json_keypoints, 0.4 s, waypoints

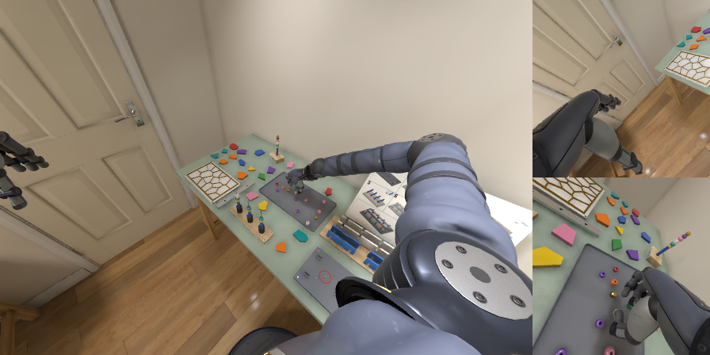R 547 -448 53, -1 0 -100, 100 3 -1, 13, tips 17 27 107, 17 67 108, 6 44 74, -10 40 66, -21 39 59. L 549 217 439, 0 0 -100, -100 0 0, 96, tips 15 12 123, 21 -106 124, 4 -106 125, -13 -107 122, -28 -104 102. Base. Head -31 44. Camera 121 -42 670, 62 -37 -69, -51 -86 0
{"right": {"points": [547.6, -447.7, 173.4, 530.2, -448.3, 53.5, 563.2, -447.4, 53.3], "thumb": [17.0, 27.1, 106.8], "index": [17.2, 66.6, 108.0], "middle": [6.5, 43.6, 74.0], "ring": [-9.8, 40.4, 65.6], "little": [-21.1, 39.4, 59.3]}, "left": {"points": [549.1, 216.6, 558.9, 491.0, 216.5, 438.9, 607.0, 216.6, 438.8], "thumb": [15.1, 12.0, 123.1], "index": [21.1, -105.7, 124.2], "middle": [4.0, -106.2, 125.3], "ring": [-12.6, -106.9, 121.5], "little": [-28.1, -104.4, 102.2]}, "base": [0.0, 0.0, 0.000], "head": [-0.538, 0.759]}

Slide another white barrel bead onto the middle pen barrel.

{"right": {"points": [549.7, -471.0, 152.5, 533.6, -472.3, 32.5, 566.2, -469.7, 32.6], "index": [17.1, 66.5, 108.0], "middle": [6.5, 43.6, 74.2], "ring": [-9.9, 40.4, 65.2], "little": [-21.2, 39.2, 58.9]}, "left": {"points": [548.8, 216.5, 558.8, 490.7, 216.4, 438.9, 606.7, 216.5, 438.8]}, "head": [-0.535, 0.760]}
